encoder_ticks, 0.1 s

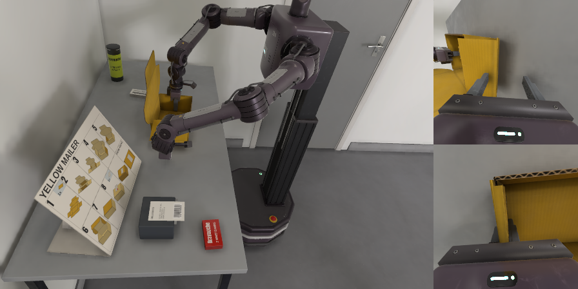R joints 85 21 -115 76 -63 1 150, 519 -121 26, 1 -1 -100, 7 100 -1, 9. L joints 75 45 -107 61 -46 48 111, 543 228 57, -4 -72 -69, 6 69 -72, 76. Torso joints 775. Base. Camera 500 1139 855, -13 -75 -64, -99 8 11
3011,2290,740,2907,1334,2062,3752,9,2902,2565,834,2739,1529,2591,3308,76,775,0,0,2048

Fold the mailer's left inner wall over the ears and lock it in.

2997,2284,735,2891,1346,2066,3743,8,2910,2564,844,2784,1530,2545,3344,75,773,0,0,2048
